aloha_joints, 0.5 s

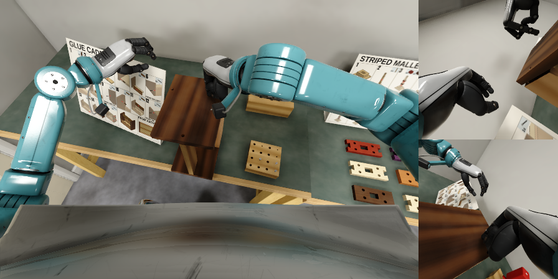R joints 61 29 -69 128 28 -81 59, 419 -4 1123, 17 16 -97, 86 46 23, 0, tips 21 45 80, 17 48 124, 6 44 74. L joints 17 29 -7 106 83 -41 -59, 534 175 1126, 63 -42 -65, -32 62 -72, 21, tips 15 -29 124, 21 -64 126, 4 -65 125. Torso joints 441. Base. Head 0 62. Camera 95 0 1479, 47 0 -88, 0 -100 0
[0.292, 0.514, -0.127, 1.844, 1.448, -0.720, -1.033, 0.22, 0.015, -0.029, 0.124, 0.021, -0.064, 0.126, 0.004, -0.065, 0.125, 1.058, 0.500, -1.202, 2.228, 0.491, -1.407, 1.031, 0.00, 0.021, 0.045, 0.080, 0.017, 0.048, 0.124, 0.006, 0.044, 0.074, 0.441, 0.000, 0.000, 0.000, 0.000, 1.084]

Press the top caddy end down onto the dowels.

[0.291, 0.514, -0.127, 1.844, 1.449, -0.720, -1.034, 0.22, 0.015, -0.028, 0.125, 0.021, -0.064, 0.126, 0.004, -0.065, 0.125, 1.065, 0.605, -1.147, 2.117, 0.592, -1.242, 0.902, 0.00, 0.021, 0.045, 0.080, 0.017, 0.048, 0.125, 0.006, 0.044, 0.074, 0.441, 0.000, 0.000, 0.000, 0.001, 1.083]
